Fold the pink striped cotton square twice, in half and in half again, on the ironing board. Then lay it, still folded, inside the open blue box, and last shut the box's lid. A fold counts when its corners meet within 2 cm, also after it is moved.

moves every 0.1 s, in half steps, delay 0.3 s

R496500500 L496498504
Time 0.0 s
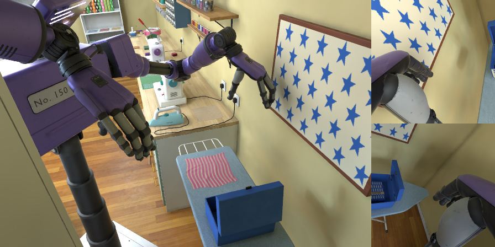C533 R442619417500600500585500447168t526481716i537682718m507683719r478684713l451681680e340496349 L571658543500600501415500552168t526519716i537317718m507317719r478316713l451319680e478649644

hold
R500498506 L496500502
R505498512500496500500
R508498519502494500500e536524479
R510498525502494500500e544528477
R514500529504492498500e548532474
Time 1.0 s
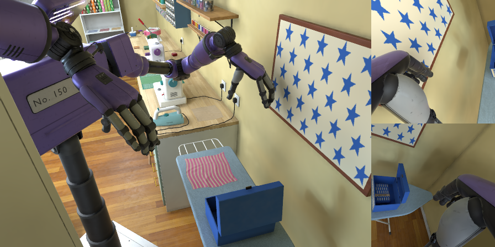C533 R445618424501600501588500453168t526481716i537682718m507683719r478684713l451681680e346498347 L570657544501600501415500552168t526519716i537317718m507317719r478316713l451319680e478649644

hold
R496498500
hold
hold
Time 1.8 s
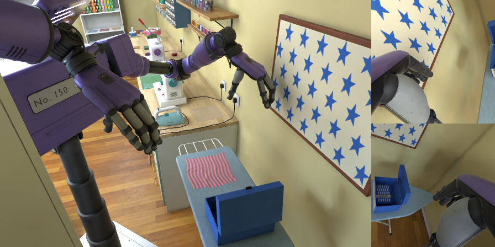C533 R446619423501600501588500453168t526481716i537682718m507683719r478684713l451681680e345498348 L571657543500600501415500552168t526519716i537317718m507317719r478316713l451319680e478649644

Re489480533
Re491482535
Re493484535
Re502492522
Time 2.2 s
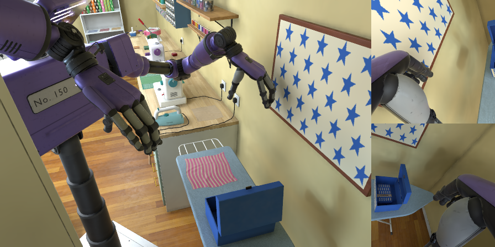C533 R446619423500600502588501453168t526481716i537682718m507683719r478684713l451681680e338491357 L571657543500600501415500552168t526519716i537317718m507317719r478316713l451319680e478649644

hold
hold
hold
hold
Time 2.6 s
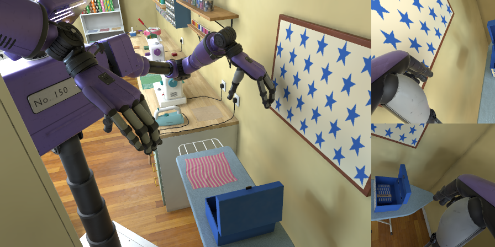C533 R446619423501600502588500453168t526481716i537682718m507683719r478684713l451681680e333487364 L571657544500600501415500552168t526519716i537317718m507317719r478316713l451319680e478649644

hold
hold
Re539522465
Re550536446
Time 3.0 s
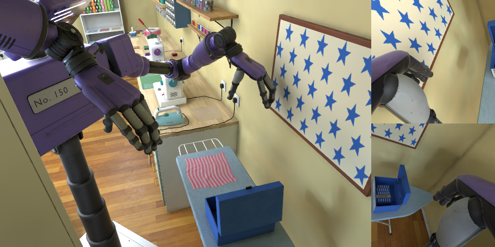C533 R446619423501600501588500453168t526481716i537682718m507683719r478684713l451681680e333487364 L571657543500600501415500552168t526519716i537317718m507317719r478316713l451319680e478649644

Re555542440
Re557546435
Re555548436
Re555552438
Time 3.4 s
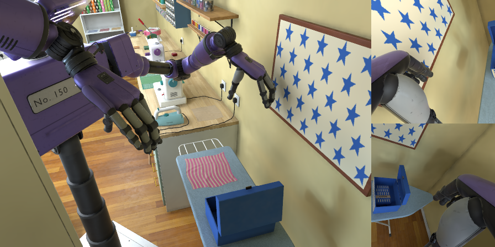C533 R446619423502600501588499453168t526481716i537682718m507683719r478684713l451681680e338490358 L571657543500600500415500552168t526519716i537317718m507317719r478316713l451319680e478649644

Re553554440
Re554556442
Re554558444
R498500500500500500500
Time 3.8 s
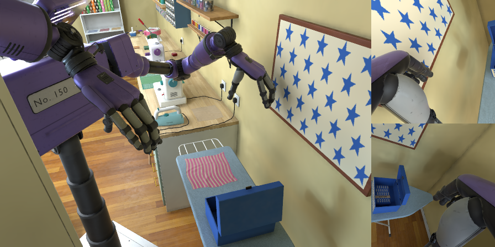C533 R446618423502600501588499453168t526481716i537682718m507683719r478684713l451681680e345497349 L571657543500600500415500552168t526519716i537317718m507317719r478316713l451319680e478649644

hold
hold
R496498502
hold
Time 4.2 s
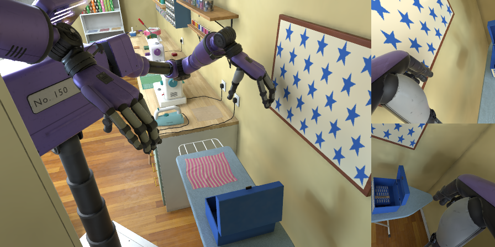C533 R446618423502600500588498453168t526481716i537683718m507683719r478684713l451681680e346499347 L571657543500600501415500552168t526519716i537317718m507317719r478316713l451319680e478649644

hold
Re510506497
Re499492514
Re492484523
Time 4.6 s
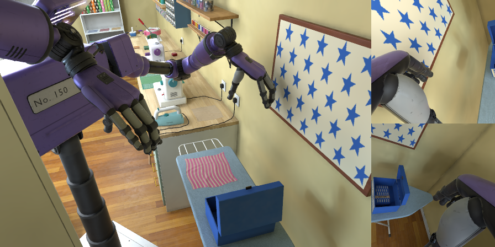C533 R446619423502600501588498453168t526481716i537682718m507683719r478684713l451681680e346499347 L571657543500600501415500552168t526519716i537317718m507317719r478316713l451319680e478649644

Re490482527
Re490482529
Re494486527
hold
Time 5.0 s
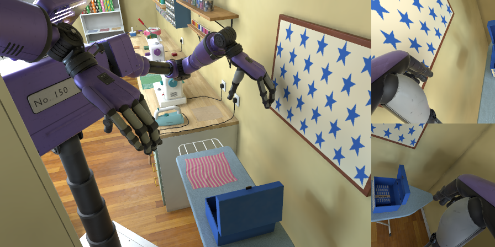C533 R446619423501600501588499453168t526481716i537683718m507683719r478684713l451681680e341493354 L571657543500600501415499552168t526519716i537317718m507317719r478316713l451319680e478649644

hold
hold
hold
hold
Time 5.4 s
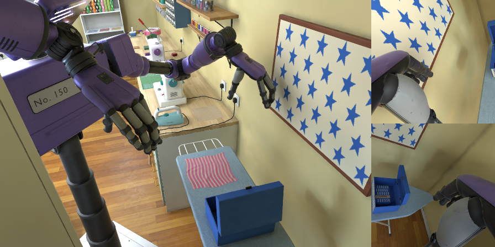C533 R446618423502600501588499453168t526481716i537683718m507683719r478684713l451681680e337490358 L571657543500600501415500552168t526519716i537317718m507317719r478316713l451319680e478649644

hold
Re534524471
Re545536454
Re550542448
Re552544446
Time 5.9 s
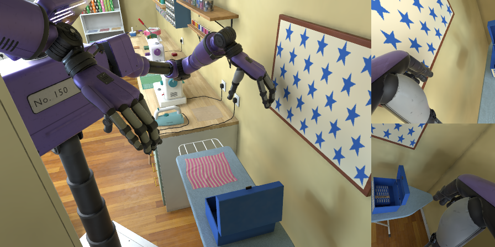C533 R445618423502600500588498453168t526481716i537683718m507683719r478684713l451681680e338491357 L571657544500600501415500552168t526519716i537317718m507317719r478316713l451319680e478649644

Re552546446
Re550548448
Re548550448
R498500504t500504501i500496501m500496500r500496500l500497502e549550454
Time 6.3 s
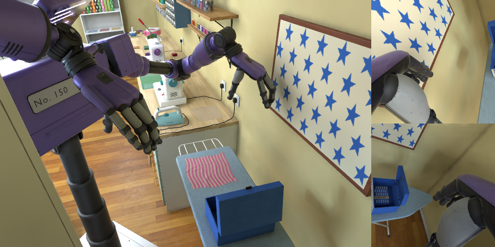C533 R446618423503600500588498452168t526481716i537683718m507683719r478684713l451681680e344496350 L571657543500600501415500552168t526519716i537317718m507317719r478316713l451319680e478649644

R498500498500500500500t500511501i500488501m500488500r500488500l500491505
Rt500511501i500486501m500488500r500488500
Rt500513500i500489500m500488500r500488500l501492504
Rt500512500i500489500m500488500r500488500l501491504
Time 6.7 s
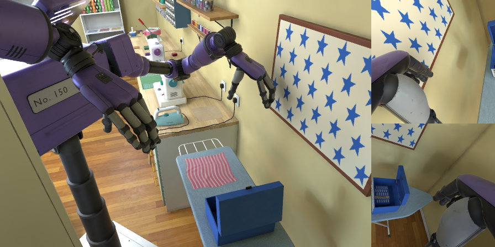C533 R445618423503600500588497452164t527487717i537676720m507678719r478678713l451677682e346499347 L571657543500600501415500552168t526519716i537317718m507317719r478316713l451319680e478649644

Rt500513500i500489500m500488500r500488500l500490504
R496498502t500513500i500490500m500488500r500488500l500490504
Rt500512500i500489500m500488500r500488500l500493503
Rt500511500i500489500m500488500r500488500l500487502
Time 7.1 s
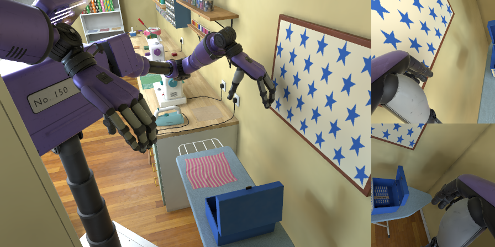C533 R446618422503600500588498452131t527503718i537659720m507661719r478662713l452664688e346499346 L571657543500600501415500552168t526519716i537317718m507317719r478316713l451319680e478649644

Rt500511500i500489500m500488500r500488500
Rt500510500i500489500m500488500r500488500l500490500
Rt500510500i500489500m500488500r500488500l500490499
Rt500509500i500488500m500488500r500488500l500489500
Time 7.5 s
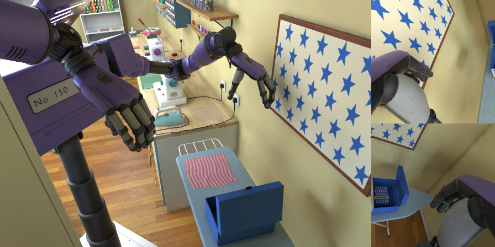C533 R446618422503600500588498452101t527518718i537645720m507646719r478646713l452649692e346499346 L571657543500600501415500552168t526519716i537317718m507317719r478316713l451319680e478649644

Rt500509500i500488500m500488500r500488500l500489500
Rt500509500i500494500m500495500r500495500l500490500
Rt500509500i500494500m500495500r500495500l500496500
Rt500503499i500496499l500496500
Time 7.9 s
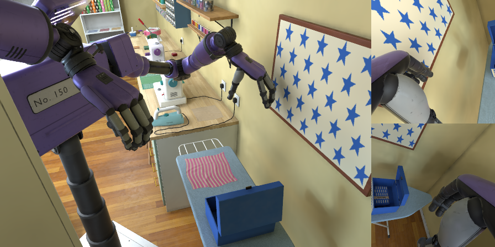C533 R446618422503600500588498452073t527531718i536630720m507630719r478630713l452636691e346499346 L571657543500600501415500552168t526519716i537317718m507317719r478316713l451319680e478649644

Rt500499500i500498500m500499500r500499500l500499500
Rt500502500i500498500m500499500r500499500l500498500 E498497
Rt501515498i500492499m500496499 E488482
Rt502527495i500486497m500493498 E470454
Rt502530493i500486497m500491498 E448420
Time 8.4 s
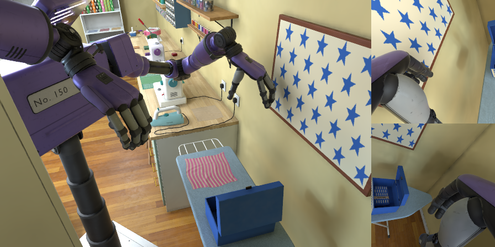C533 R446618422503600500588497452062t527537717i536624720m507625719r478626713l452629691e346499346 L571657543500600501415500552168t526519716i537317718m507317719r478316713l451319680e478649644

Rt501521495 E429390
Rt500510497m500497499 E415369
Rt500502500 E410361
E413365
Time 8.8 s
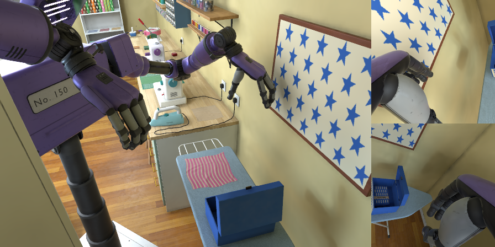C533 R446618422503600500588497452017t529569711i536608716m507616717r478625713l452629691e346499346 L571657543500600501415500552168t526519716i537317718m507317719r478316713l451319680e478649644

Rt500499500 E424383
E443412
E466447
hold
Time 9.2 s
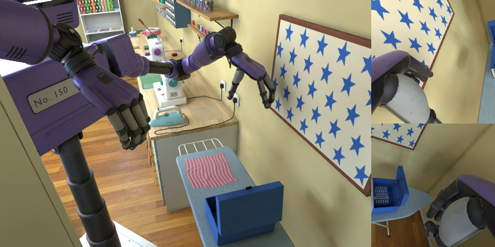C533 R446618422503600500588498452014t529571711i536608716m507615717r478625713l452629691e346499346 L571657543500600501415500552168t526519716i537317718m507317719r478316713l451319680e478649644

hold
hold
hold
hold
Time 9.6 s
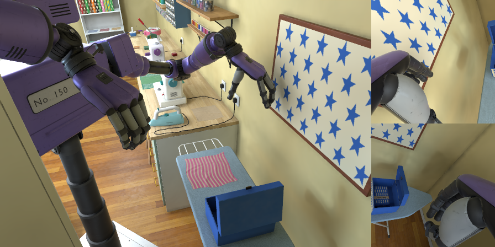C533 R446618422503600500588497452014t529571710i536608716m507615717r478625713l452629691e346499346 L571657543500600501415500552168t526519716i537317718m507317719r478316713l451319680e478649644

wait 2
Rt498469507i500516503m500509502
hold
Rm500507502
hold
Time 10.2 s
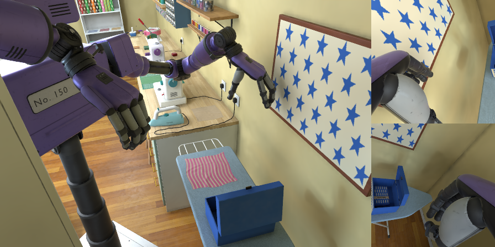C533 R446618422503600500588497452024t528564712i536611717m507617717r478625713l452629691e346499346 L571657543500600501415500552168t526519716i537317718m507317719r478316713l451319680e478649644

hold
R500494506
R505488509499498499500
R515478513
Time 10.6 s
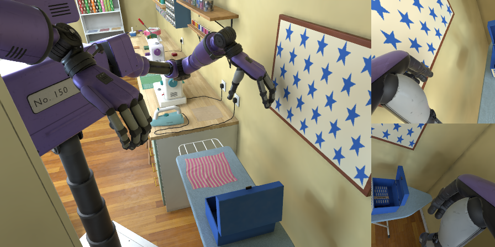C533 R446618422503600500588497452058t526540717i536623719m507624719r478625713l452629691e346499346 L571657543500600501415500552168t526519716i537317718m507317719r478316713l451319680e478649644

R524466519499498496500
R531454526497496494500
R536446532497494494500
R543436536499492493500e527504513
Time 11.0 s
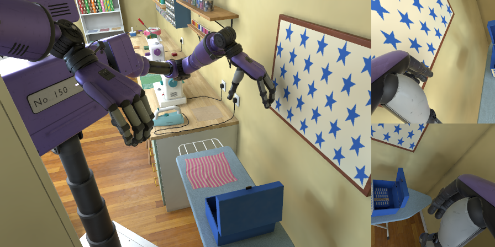C533 R449614424504600499588496453058t526540717i536623719m507624719r478625713l452629691e347498348 L571657543500600501415500552168t526519716i537317718m507317719r478316713l451319680e478649644

R549426542497492491500e525500518
R551416548499492490500e528502520
R551410554497490489500e529502522
R551402559497490489500e529500525
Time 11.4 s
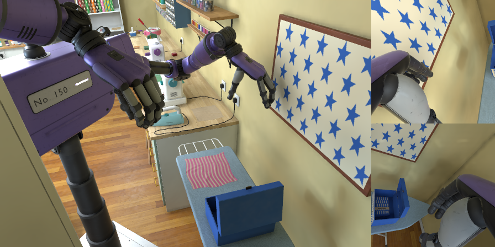C533 R461598433509600497591491459058t526540717i536623719m507624719r478625713l452629691e349496355 L571657543500600501415500552168t526519716i537317718m507317719r478316713l451319680e478649644

R549396563499490487500e530500529
R547390569499488484500e529500528
R542386570499486484500e529502530
R537382573497486486500e529502533
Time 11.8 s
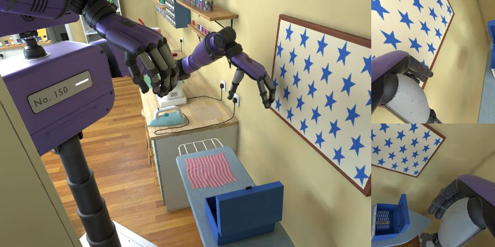C533 R472579444514599495593486465058t526540717i536623719m507624719r478625713l452629691e353493364 L571657543500600501415500552168t526519716i537317718m507317719r478316713l451319680e478649644

R532382574500486486500e530502535
R528382578500486486500e530502535
R522384578500486486500e530504535
R517388575500486486500e528506535
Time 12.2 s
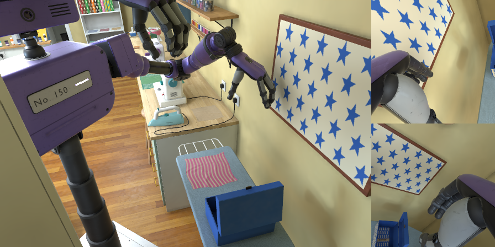C533 R482551462521598494595478477058t526540717i536623719m507624719r478625713l452629691e355490376 L571657543500600501415500552168t526519716i537317718m507317719r478316713l451319680e478649644

R511392572502486487500e526506530
R505398569502486487500e525506529
R501402565502486487500e525508526
R497410561502486487500e525510523
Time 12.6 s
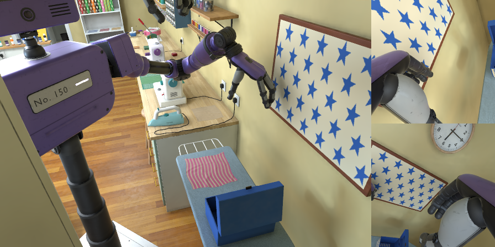C533 R486529476526596495595473486058t527540717i536623719m507624719r478625713l452629691e358488389 L571658543500600501415500552168t526519716i537317718m507317719r478316713l451319680e478649644

R497418555503488489500e524510522
R496426551503490489500
R493434545503490492500
R492442541502490493500
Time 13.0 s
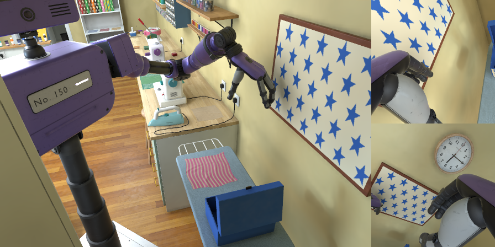C533 R487509489532595497595468495058t527540717i536623719m507624719r478625713l452629691e359488400 L571657543500600501415500552168t526519716i537317718m507317719r478316713l451319680e478649644

R492450535502490493500
R492458530503492494500
R492466524503494494500
R493474518503496494500
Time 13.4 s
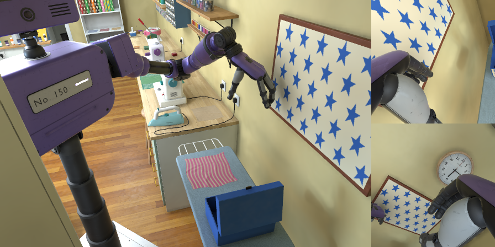C533 R486496498535594499594465502058t527540717i536623719m507624719r478625713l452629691e361488408 L571657543500600501415500552168t526519716i537317718m507317719r478316713l451319680e478649644

R493480513
R494488508501498499500
R496494504501498499500
hold
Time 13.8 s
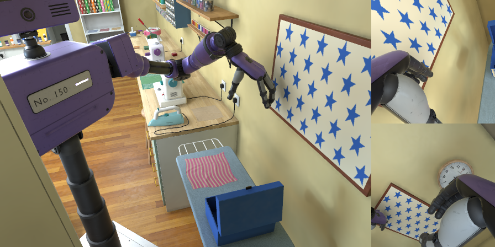C533 R486490503537593502593463505058t527540717i536623719m507624719r478625713l452629691e361488411 L571657543500600501415500552168t526519716i537317718m507317719r478316713l451319680e478649644

hold
hold
hold
hold
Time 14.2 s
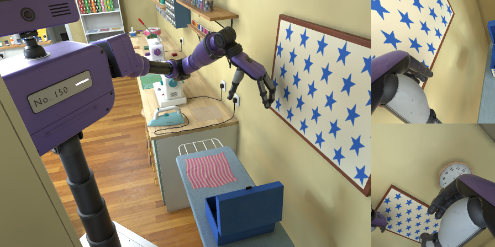C533 R486490503537593502593463505058t527540717i536623719m507624719r478625713l452629691e361488411 L571657543500600501415500552168t526519716i537317718m507317719r478316713l451319680e478649644

hold
R493498504
Re519508493
hold
hold
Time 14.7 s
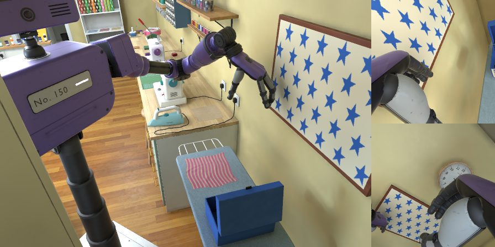C533 R485490503537593502593463505058t527540717i536623719m507624719r478625713l452629691e361488411 L571657543500600501415500552168t526519716i537317718m507317719r478316713l451319680e478649644

hold
E501502
E509514
E526540
